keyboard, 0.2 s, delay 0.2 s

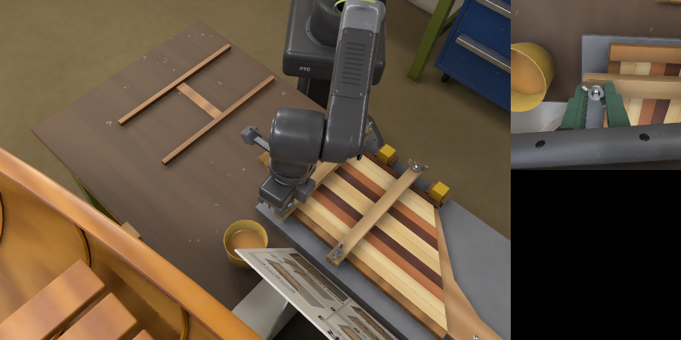R 68 774 403, 0 100 1, 59 0 81, 19. Base. Camera 846, 2 85 53, 100 -2 0

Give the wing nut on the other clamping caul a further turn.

> x6
